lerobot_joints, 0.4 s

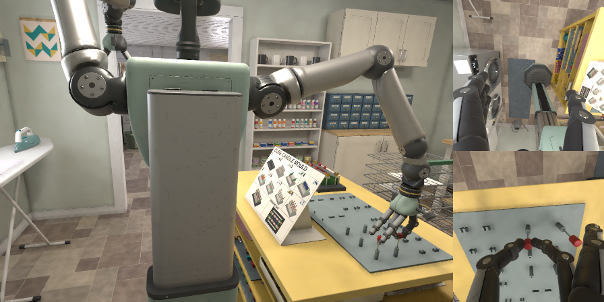R joints 17 115 -123 94 14 20 -9, -68 -719 935, 1 0 -100, 0 100 0, 8, tips 0 -15 144, 23 94 136, 0 11 146, -23 94 136. L joints 160 19 -144 86 -83 64 -141, 502 221 1435, 0 0 -100, 0 -100 0, 126, tips 0 76 145, 23 -74 147, 0 -74 147, -23 -74 147. Torso joints 864. Base. Camera -713 53 1432, 94 -23 -26, -23 -97 3
{"right_j1.pos": 16.9, "right_j2.pos": 115.3, "right_j3.pos": -122.7, "right_j4.pos": 93.6, "right_j5.pos": 14.3, "right_j6.pos": 20.2, "right_j7.pos": -8.8, "right_grip.pos": 7, "right_thumb_x.pos": 0.0, "right_thumb_y.pos": -14.9, "right_thumb_z.pos": 144.2, "right_index_x.pos": 23.0, "right_index_y.pos": 94.1, "right_index_z.pos": 136.4, "right_middle_x.pos": 0.0, "right_middle_y.pos": 11.3, "right_middle_z.pos": 146.0, "right_ring_x.pos": -23.0, "right_ring_y.pos": 94.1, "right_ring_z.pos": 136.4, "left_j1.pos": 159.7, "left_j2.pos": 18.7, "left_j3.pos": -144.1, "left_j4.pos": 86.4, "left_j5.pos": -82.6, "left_j6.pos": 63.8, "left_j7.pos": -141.1, "left_grip.pos": 100, "left_thumb_x.pos": 0.0, "left_thumb_y.pos": 75.7, "left_thumb_z.pos": 144.9, "left_index_x.pos": 23.0, "left_index_y.pos": -74.1, "left_index_z.pos": 146.5, "left_middle_x.pos": 0.0, "left_middle_y.pos": -74.1, "left_middle_z.pos": 146.5, "left_ring_x.pos": -23.0, "left_ring_y.pos": -74.1, "left_ring_z.pos": 146.5, "t1.pos": 863.8, "forward.pos": 0.0, "left.pos": 0.0, "turn_left.pos": 0.0}

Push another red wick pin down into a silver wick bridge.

{"right_j1.pos": 13.1, "right_j2.pos": 122.0, "right_j3.pos": -119.0, "right_j4.pos": 97.6, "right_j5.pos": 13.3, "right_j6.pos": 23.1, "right_j7.pos": -10.0, "right_grip.pos": 0, "right_thumb_x.pos": 0.0, "right_thumb_y.pos": -6.0, "right_thumb_z.pos": 141.3, "right_index_x.pos": 23.0, "right_index_y.pos": 85.7, "right_index_z.pos": 141.4, "right_middle_x.pos": 0.0, "right_middle_y.pos": -3.8, "right_middle_z.pos": 140.0, "right_ring_x.pos": -23.0, "right_ring_y.pos": 89.9, "right_ring_z.pos": 140.0, "left_j1.pos": 159.7, "left_j2.pos": 18.8, "left_j3.pos": -144.2, "left_j4.pos": 86.4, "left_j5.pos": -82.6, "left_j6.pos": 63.8, "left_j7.pos": -141.1, "left_grip.pos": 100, "left_thumb_x.pos": 0.0, "left_thumb_y.pos": 75.7, "left_thumb_z.pos": 144.9, "left_index_x.pos": 23.0, "left_index_y.pos": -74.1, "left_index_z.pos": 146.5, "left_middle_x.pos": 0.0, "left_middle_y.pos": -74.1, "left_middle_z.pos": 146.5, "left_ring_x.pos": -23.0, "left_ring_y.pos": -74.1, "left_ring_z.pos": 146.5, "t1.pos": 863.8, "forward.pos": -0.1, "left.pos": 0.0, "turn_left.pos": 0.0}
